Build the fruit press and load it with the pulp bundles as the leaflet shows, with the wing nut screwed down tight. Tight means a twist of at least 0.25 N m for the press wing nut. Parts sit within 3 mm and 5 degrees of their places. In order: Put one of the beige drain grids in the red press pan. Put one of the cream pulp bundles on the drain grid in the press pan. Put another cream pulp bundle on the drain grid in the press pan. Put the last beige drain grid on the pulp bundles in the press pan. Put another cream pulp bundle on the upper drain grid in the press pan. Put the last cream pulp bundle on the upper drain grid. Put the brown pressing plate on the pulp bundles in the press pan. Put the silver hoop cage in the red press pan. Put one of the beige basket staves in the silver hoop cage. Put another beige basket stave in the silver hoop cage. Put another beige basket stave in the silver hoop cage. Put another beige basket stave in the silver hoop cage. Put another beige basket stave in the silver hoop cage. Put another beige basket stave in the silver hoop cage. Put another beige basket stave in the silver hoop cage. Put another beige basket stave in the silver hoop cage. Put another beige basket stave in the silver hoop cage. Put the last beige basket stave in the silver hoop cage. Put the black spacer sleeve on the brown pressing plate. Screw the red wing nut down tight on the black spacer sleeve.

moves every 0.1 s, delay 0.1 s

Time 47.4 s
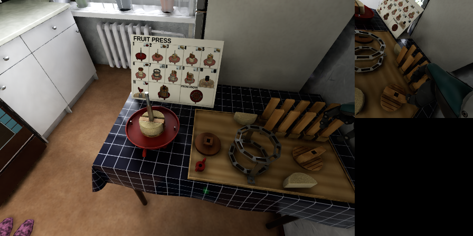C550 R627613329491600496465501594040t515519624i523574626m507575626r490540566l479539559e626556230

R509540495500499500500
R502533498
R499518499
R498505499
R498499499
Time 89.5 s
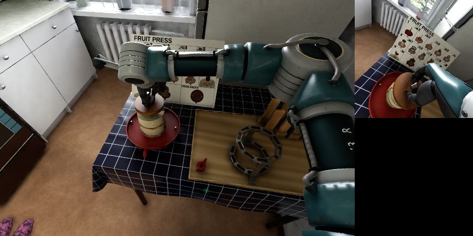C550 R475600354490599500520502598031t515524624i523570626m506570625r490543556l478542552e556545313

R499500499
hold
Rt502525492m500487495l500500499
hold
hold
R500499499500497499500
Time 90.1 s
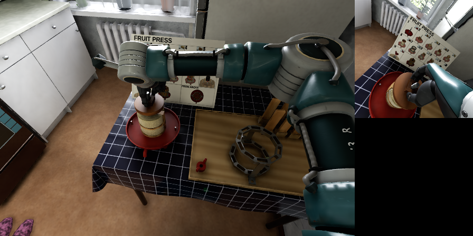C550 R475599354490600499520503598031t515524624i523570626m507570625r490543556l478542551e556544312

R500498499499492499500
R499497500498481499500
R499498500499471500500
R499499499500462500500e526505494
R499499498500457500500
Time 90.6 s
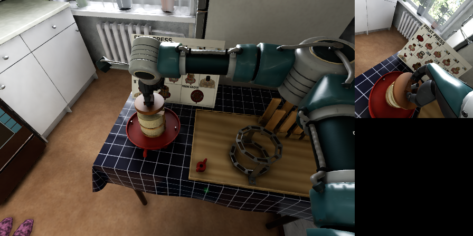C550 R475599354493600495487504599031t516524624i523570626m507570625r490543556l478541551e561546311

R498500498500455500500
R498501499500455500500
R498501499499455500500
R499501499499456501500
R499501498500459501500
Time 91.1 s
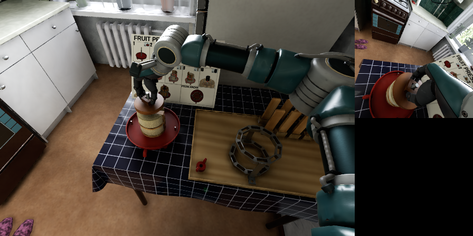C550 R474598354500600491419505559031t516523624i523570626m507570625r490543556l478541551e569551310

R499500498500465501500
R498500498500478501500e489506504
R498499498500491500500
hold
R499499499
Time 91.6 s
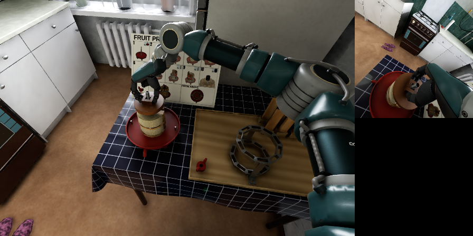C550 R475598353503600492402504520031t516523624i523570626m507570625r490543556l478541551e566556311

hold
R498500500
R498500500500500499500
R498501499
R498503499
